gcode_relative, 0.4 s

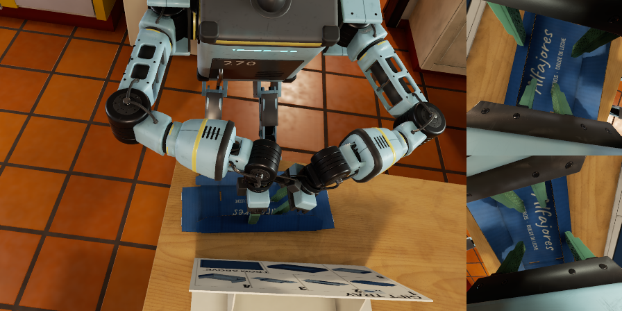R 515 -40 40, -3 0 -100, 100 0 -3, 80. L 506 33 17, 0 -43 -90, -100 0 -1, 30. Base. Camera 982 -192 942, -56 11 -82, 6 99 9

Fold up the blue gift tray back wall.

T1 G91 G1 X17.9 Y-2.7 Z13.7 A0.0 B0.0 C0.0 S80.0
T2 G91 G1 X0.0 Y0.0 Z0.0 A0.0 B0.0 C0.0 S30.2
